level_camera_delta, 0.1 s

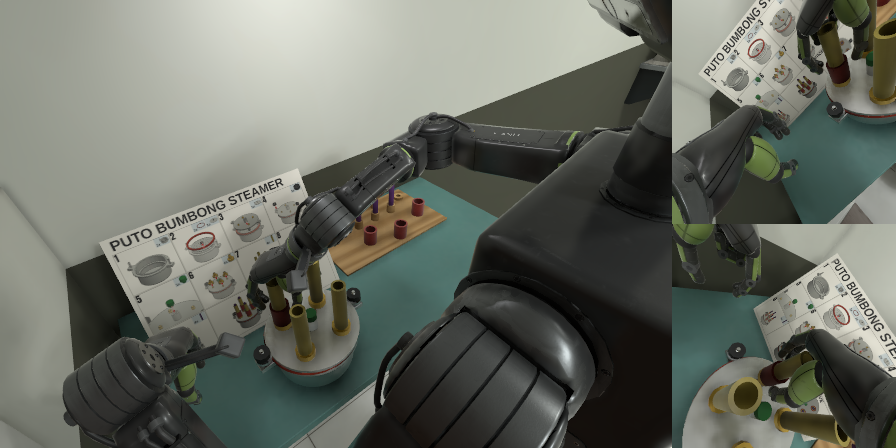R -135 500 404, 0 100 0, -97 0 23, 48, tips 15 15 125, 24 78 125, 6 78 126, -10 40 64, -21 39 58. L -246 498 260, 0 100 0, 35 0 -94, 41, tips 15 -19 124, 23 -75 125, 6 -75 125, -10 -40 66, -22 -39 60. Base. Camera 1470, -4 62 78, 100 6 0

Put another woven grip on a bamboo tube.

R500500500500500500501t500500500i500500500m500499500r500500502l500500501 L500500500500500500501t500500500i500501500m500500500r500500500l500501500 B500500500
